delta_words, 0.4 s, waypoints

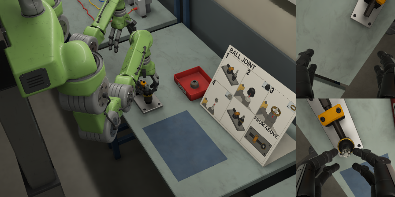R -100 1148 1337, 0 100 0, 100 0 3, 29, tips 18 -22 147, 18 22 147, -18 22 146, -18 -22 146. L -203 1079 1611, 0 100 0, -64 0 -77, 126, tips 18 74 146, 18 -74 146, -18 -74 147, -18 74 147. Base. Camera 1260, -5 67 74, 100 8 0

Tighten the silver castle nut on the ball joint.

R right 2 tipaway 0 close 12t500504499i500495499m500496499r500504499 L left 1 tipaway 0t500500500i500500500m500501500r500500500 B500500500
